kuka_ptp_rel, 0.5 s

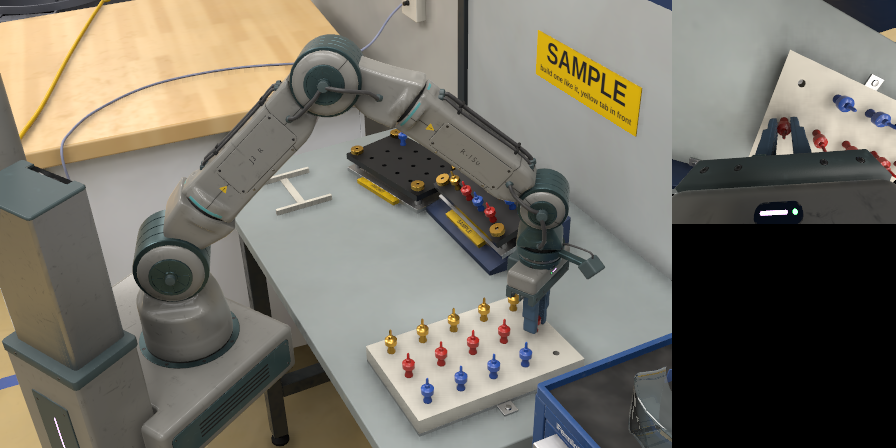R joints 48 38 -15 91 12 53 25, 356 -472 853, 0 1 -100, -100 4 0, 18. Torso joints 435. Base. Camera -667 -939 1782, 64 53 -55, 60 -80 -7

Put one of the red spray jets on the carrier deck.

PTP_REL {A1 -1.63, A2 -4.40, A3 -1.04, A4 -1.56, A5 -1.22, A6 5.87, A7 1.74}
GRIP(0.0)
